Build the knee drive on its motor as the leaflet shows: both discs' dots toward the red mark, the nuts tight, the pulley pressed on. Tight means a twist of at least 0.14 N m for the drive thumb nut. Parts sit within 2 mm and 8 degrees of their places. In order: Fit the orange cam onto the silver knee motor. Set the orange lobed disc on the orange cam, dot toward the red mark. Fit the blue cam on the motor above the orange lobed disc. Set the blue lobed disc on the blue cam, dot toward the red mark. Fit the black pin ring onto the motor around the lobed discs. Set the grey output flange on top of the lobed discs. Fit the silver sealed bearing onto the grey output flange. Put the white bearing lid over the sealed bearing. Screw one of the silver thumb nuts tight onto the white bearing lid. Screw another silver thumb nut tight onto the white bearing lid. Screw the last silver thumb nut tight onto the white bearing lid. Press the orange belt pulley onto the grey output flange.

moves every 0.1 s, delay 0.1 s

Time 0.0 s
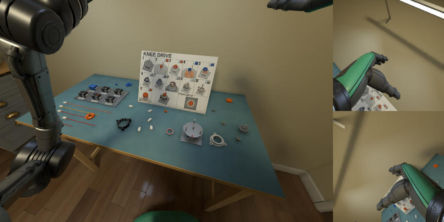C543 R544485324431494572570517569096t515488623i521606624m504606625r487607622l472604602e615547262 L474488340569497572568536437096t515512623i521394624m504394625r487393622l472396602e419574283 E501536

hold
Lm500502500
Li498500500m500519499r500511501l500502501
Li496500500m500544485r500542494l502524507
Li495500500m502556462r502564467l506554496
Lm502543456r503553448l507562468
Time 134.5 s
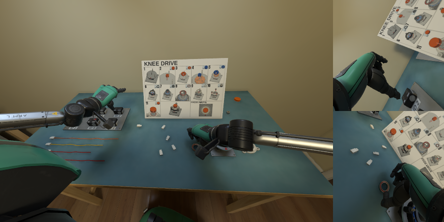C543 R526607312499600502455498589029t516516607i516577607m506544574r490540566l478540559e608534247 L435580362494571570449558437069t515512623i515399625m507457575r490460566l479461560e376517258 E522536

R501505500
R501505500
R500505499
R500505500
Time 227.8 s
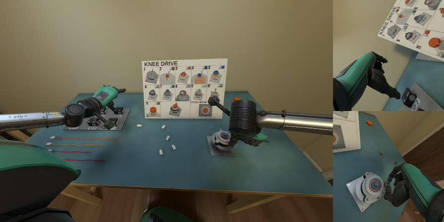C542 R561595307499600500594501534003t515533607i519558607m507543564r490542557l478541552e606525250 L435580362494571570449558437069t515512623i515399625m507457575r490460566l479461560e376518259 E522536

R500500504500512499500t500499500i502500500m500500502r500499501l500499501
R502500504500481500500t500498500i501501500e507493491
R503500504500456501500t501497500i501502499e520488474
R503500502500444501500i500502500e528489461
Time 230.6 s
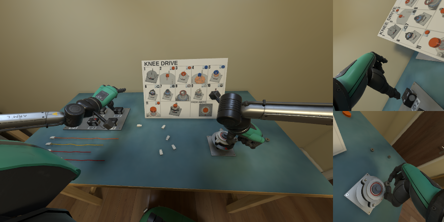C542 R560595307500600499599500514004t515533607i518559607m506545563r490543556l478542551e601524255 L435580362494571570449558437069t515512623i515399625m507457575r490460566l479461560e376518259 E522536

Rt503504498i501495498
Rt503505497m500500499l500500499
hold
Rr500501499
Rt503504497
Ri501496498
hold
Rt503504498
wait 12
R500500501500500500500
hold
hold
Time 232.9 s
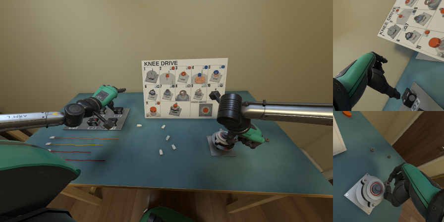C543 R560595306500600499599501515004t516533607i519559608m506545563r490543556l478542551e601524255 L435580362494571570449558437069t515512623i515399625m507457575r490460566l479461560e376518258 E522536

hold
R500500500500500500500
hold
hold
hold
R500500500500500500500
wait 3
R500500503501502500500t501503498
R500499506501500499500t500501499i500498499e495491503
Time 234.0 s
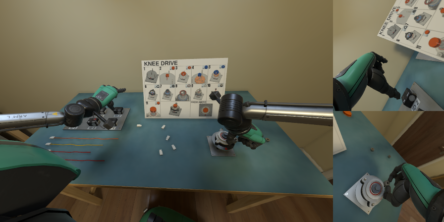C543 R560595306499600499599501515004t516533607i519559607m506545563r490543556l478542551e601524255 L435580362494571570449558437069t515512623i515399625m507457575r490460566l479461560e376518258 E522536

R501499507501480500500t501500500i500501500e503481492
R502500507501456500500t501499500e519486475
R503500504500444500500t501498500i500501500
R504500503500441501500t501498500i500502500
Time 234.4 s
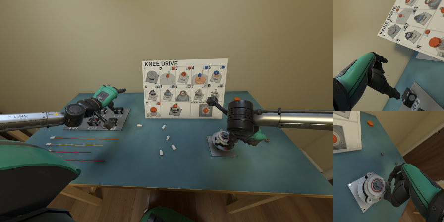C542 R561595308500600500585500552006t515532607i518560608m506545563r490543556l478542551e604520251 L435580362494571570449558437069t515512623i515399625m507457575r490460566l479461560e377518259 E522536

R503500503500441501500
R503500502501442501500t500500499e525503450
R502499502501446501500
R501499502501452501500t499500498
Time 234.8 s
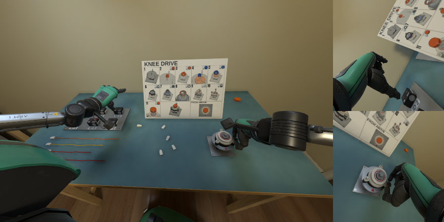C542 R561596309500600499518501598009t517529607i518562608m506545563r490543556l478542551e616521232 L435580362494571570449558437069t515512623i515399625m507457575r490460566l479461560e376518259 E522536

R501499502501462501500t501502499i500499500m500499512r500497510l501497509
Rt502509496i501493496m500499510r500497509l501497508
R500499501500503501500t503517492i503485491m500500506r500498505l501499504
R499500499500527500500t503525486i504480487m500500497r500500497l501501498e500514507
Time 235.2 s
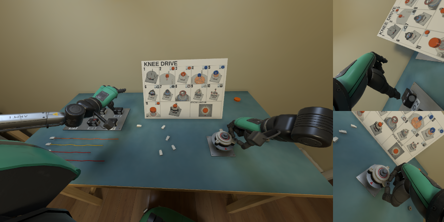C542 R561595309500600500477501597005t518531606i519558606m506543572r490540564l478539558e618521223 L435580362494571570449558437069t515512623i515399625m507457575r490460566l479461560e376518258 E522536

R499499499500544500500t503522488i503483490m500500497r500500497
R498499499501553500500t504523487i501482489m500500497r500500497l501501498
R499500501501556499500t505521488i503483490m500500497r500500497l500501498
R498500501501558499500t504519489i503485491m500500497l500500498e473501553
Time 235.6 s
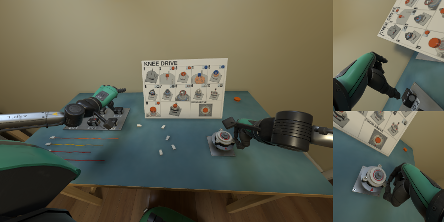C542 R561595308499600499538501592004t516533607i518558607m506544568r490541560l479540555e617525230 L435580362494571570449558437069t515512623i515399625m507457575r490460566l479461560e376518259 E522536

R498500501500558499500t504516490i503488492m500500497r500501497l500500498e469497552
R498500502500558499500t504514492i502490494m500500497l500501498
R498500503499554498500t503509495i501493496m500500498l500501499e466497541
R498500503500536498500t501503499i500497499m500500501r500500501l500500501
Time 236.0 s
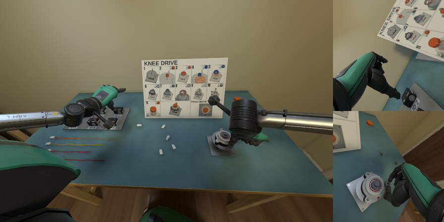C543 R561595307499600500594501534003t515533607i518559607m507544564r490541557l478541552e606525249 L435579362494571570449558437069t515512623i515399625m507457575r490460566l479461560e376518258 E522536

R500499504500513499500t500499500i500500501r500499501e489494510
R501500504500481500500t501498500i500501500e507492491
R502500504500456500500t501497500i500502499e521489474
R503500503500444500500i500502499e528491462
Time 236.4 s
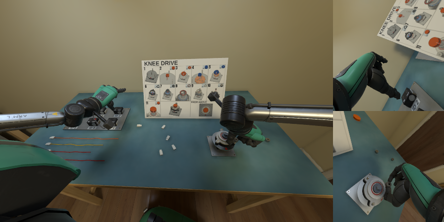C543 R561595307500600500594500534006t514531607i518560608m507544566r490541558l478541553e602523253 L435580362494571570449558437069t515512623i515399625m507457575r490460566l479461560e376518258 E522536

R503499502500442501500t501499500
R502500502500441501500e530500449
R502500502501442501500t500500499
R501499502501447501500
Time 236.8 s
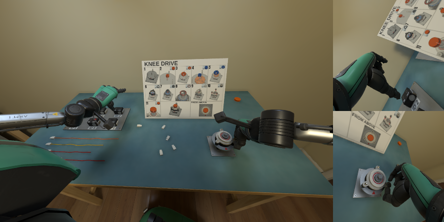C543 R561595308500600499536501593009t516529607i518561607m507544566r490541558l478541553e614521236 L435580362494571570449558437069t515512623i515399625m507457575r490460566l479461560e376518258 E522536

R501499502501453502500e510497470 Le500499500
R501499502501463502500t502501499i500500501m500500509r500500508l501498506
R501498502501481501500t502506498i501496499m500500508r500500507
R500500500500503500500t502514494i502489495m500500504r500500503l500499503
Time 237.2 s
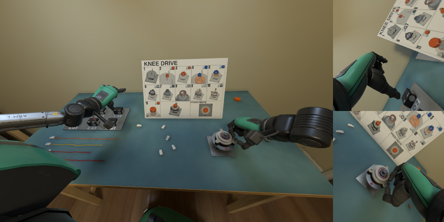C543 R561595309500600500476500597008t517529606i518561607m507543570r490540562l479539556e618520223 L435580362494571570449558437069t515512623i515399625m507457575r490460566l479461560e376518258 E522536

R500500499500527500500t503521489i504482489m500500497r500500497l500501498
R499499499500544500500t503523487i503483488m500500497r500500497l501500497
R499499500501553500500t503520490i503484491m500500497r500500497l501501497
R498499500501557499500i503485491m500500497r500500497l501501498e479497547
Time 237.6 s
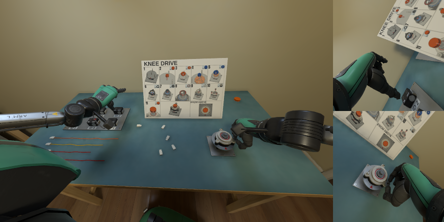C542 R561595308500600499519501598004t516532606i519558606m507543570r490540562l479539556e617521227 L435580362494571570449558437069t515512623i515399625m507457575r490460566l479461560e376518259 E522536

R498499501500558499500t504518490i503486491m500500497l500500498
R498500502500558499500t504515492i502488493m500500497r500501497l500500498e470500550
R498500502500558498500t505512493i502491494m500500497l500500498
R498499502500554498500t505510495i501492496m500500497l500501498e468508540
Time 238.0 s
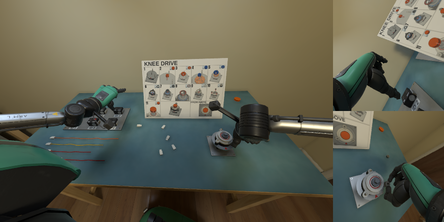C542 R561595307499600500585501552003t514533607i521558607m507543566r491541558l479540553e608521245 L435580362494571570449558437069t515512623i515399625m507457575r490460566l479461560e376518259 E522536

R498500504500535499500t505508495i498494496r499501498
R499499504500514499500t504507496i500494497m500501498l500501499
Rt504506497i501495497r499501499l500501499
Rt503505497r500502499
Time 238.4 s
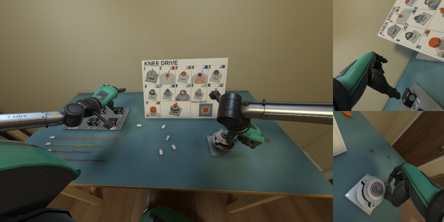C543 R560595307500600500599500514003t515533606i519559608m507544563r490542556l478541552e601523255 L435580362494571570449558437069t515512623i515399625m507457575r490460566l479461560e376518258 E522536

hold
Rm500501500
hold
R500500501500500500500t502505497i501493496
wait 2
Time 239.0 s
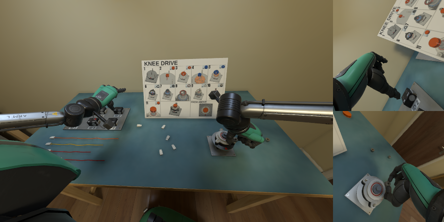C543 R560595307500600499599500514004t515533606i519559608m507545563r490543556l478542551e601523256 L435580362494571570449558437069t515512623i515399625m507457575r490460566l479461560e376518258 E522536

hold
R500500500500500500500
hold
hold
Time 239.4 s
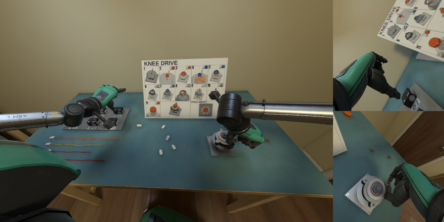C543 R560595307500600499599501515004t515533606i518559607m507545563r490543556l478542551e601523255 L435580362494571570449558437069t515512623i515399625m507457575r490460566l479461560e376518258 E522536

hold
R500500500t500505497
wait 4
R500499502500502500500t500503499i501496498
R501499504501500500500t500501500i500499500
R502500505501479500500t500499500i500501500
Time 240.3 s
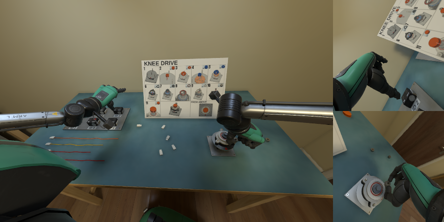C543 R560595306500600499599501514004t515533606i518559607m507545563r490543556l478542551e600523255 L435580362494571570449558437069t515512623i515399625m507457575r490460566l479461560e376518258 E522536

R503500505500456500500t501498500i500502500e520491475
R503500503500444500500e528490462
R503500502500441501500
R503500502500440501500t501500499e531499447
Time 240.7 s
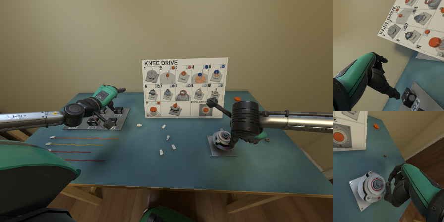C543 R561595308500600499579500561008t514531607i518561607m507545563r490543556l478542551e608521246 L435580362494571570449558437069t515512623i515399625m507457575r490460566l479461560e376518258 E522536

R503500502500441501500
R502499503501447501500
R501500503501452502500t499501499e510499470 Le500500499
R501500502501462502500t502501499m500498511r500497510l501498509
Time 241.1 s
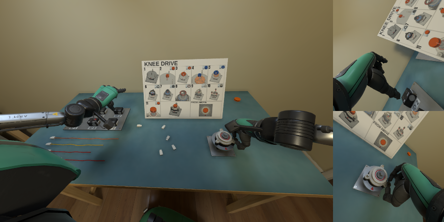C542 R561595309501600499509501600009t516530607i518561607m507545563r490543556l478542551e617522228 L435580362494571570449558437069t515512623i515399625m507457575r490460566l479461560e376518259 E522536

R501499502t503508497i501493497m500498510r500497509l501498507
R500499500500503501500t504517492i503486492m500499505r500498505l500499504
R499499499500527500500t503524486i504480487m500500497r500501497l500500498
R499499499500543499500t503521488i503484490m500500497r500500497
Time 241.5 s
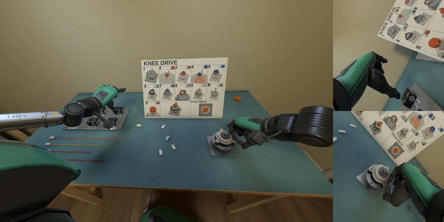C543 R561595309500600499480501598004t517531606i519558606m507543572r490540564l479540558e618521223 L435579362494571570449558437069t515512623i515399625m507457575r490460566l479461560e376518258 E522536

R498499500501552499500t504519490i501485492m500500497r500500497l501501498
R498499500501556499500t505518490i502486492m500500497r500500497l501501498e478496547
R498499501501558499500t504516491i502488493l501501498
R498500502501558499500t504513492i502491494m500500497r500501497l500500498e468499551
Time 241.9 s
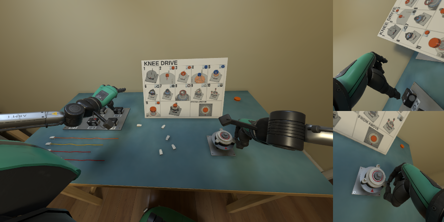C542 R561595308499600499547501588003t515532607i518558607m507543567r490541560l479540555e614521235 L435579362494571570449558437069t515512623i515399625m507457575r490460566l479461560e376518259 E522536

R497500503500558499500t503510494i499493495m500500497l500500498
R496499503500554498500t504507497i496495497m500500498
R498499503500536498500t502502499i502498499m500500501r500500501l501500500
R500499504500513499500t500499500i505499500m500500502l500500501
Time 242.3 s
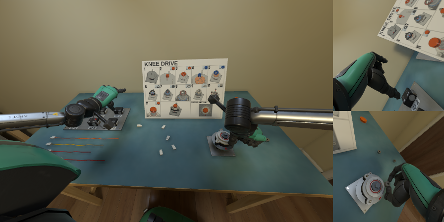C542 R561595307499600500594501534003t513533607i519558607m507543564r490541557l479541552e603523254 L435580362494571570449558437069t515512623i515399625m507457575r490460566l479461560e376518259 E522536

R501499504500482500500t501498500i504500500e508494491
R502500504500456500500t501497501i502501500l500500501e521488474
R503500503500444500500t502497500i502502500e528490462
R503499502500441501500t502498499i499504500m500500503r500500502l500500502
